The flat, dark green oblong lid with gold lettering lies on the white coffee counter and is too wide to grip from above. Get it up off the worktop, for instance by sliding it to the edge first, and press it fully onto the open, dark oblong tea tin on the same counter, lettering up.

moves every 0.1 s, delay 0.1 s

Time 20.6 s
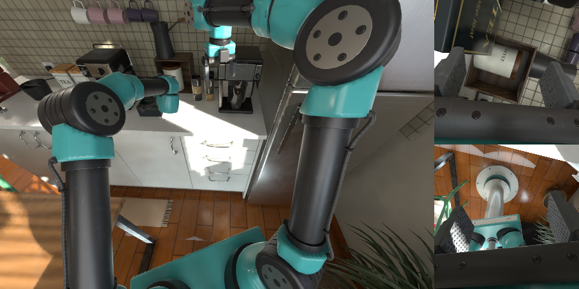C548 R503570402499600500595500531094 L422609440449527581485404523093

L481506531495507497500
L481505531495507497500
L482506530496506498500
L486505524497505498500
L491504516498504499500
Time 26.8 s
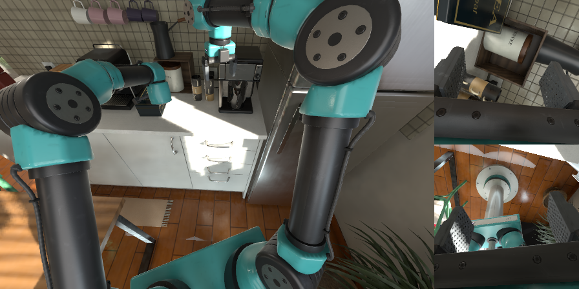C548 R503570402499600500595500531094 L427602435463539584485408536093

hold
hold
hold
hold
hold
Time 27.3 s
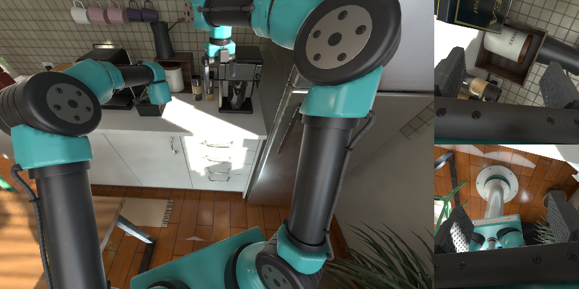C548 R503570402500600500595500531094 L427602435463539584485408536093

hold
hold
hold
hold
hold
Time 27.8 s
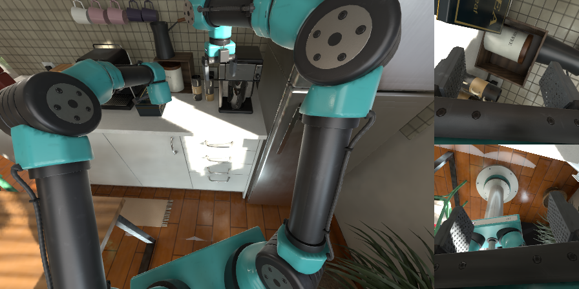C548 R503570402500600500595500531094 L427602435463539584485408536093

done
